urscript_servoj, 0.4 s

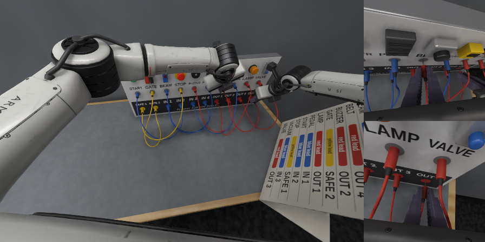R joints 96 40 -118 70 -98 40 -158, 703 -315 65, 56 2 -83, 25 -96 15, 12. L joints 95 -5 -101 62 -114 57 -80, 654 -126 158, 61 -22 -76, 23 -87 44, 12. Torso joints 382. Base. Head 6 50. Camera 147 8 508, 65 7 -76, 10 -99 0
servoj([1.6698, 0.7031, -2.0522, 1.2243, -1.7191, 0.6945, -2.7524]) # right
rq_move(232) # right
servoj([1.6603, -0.0859, -1.7611, 1.0825, -1.9911, 0.9908, -1.3880]) # left
rq_move(232) # left
set_torso([0.382])
set_base([0.000, 0.000, 0.0000])
set_head([0.1009, 0.8640])

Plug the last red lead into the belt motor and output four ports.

servoj([1.6487, 0.6635, -2.0347, 1.1536, -1.6819, 0.6978, -2.7987]) # right
rq_move(255) # right
servoj([1.6483, -0.0975, -1.7563, 1.0244, -1.9745, 0.9724, -1.4372]) # left
rq_move(255) # left
set_base([0.000, 0.000, 0.0001])
